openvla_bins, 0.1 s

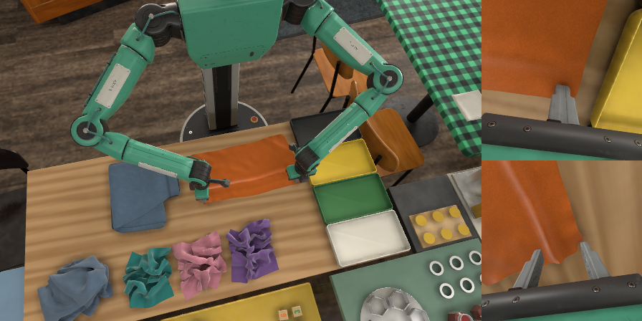R -148 128 1304, -4 40 91, 6 91 -40, 56. L 234 79 1376, -4 41 91, 97 -21 14, 0. Base. Camera 1293, 3 -41 -91

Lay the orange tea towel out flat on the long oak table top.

130 128 129 126 134 140 130 128 128 128 128 128 128 0 128 128 128
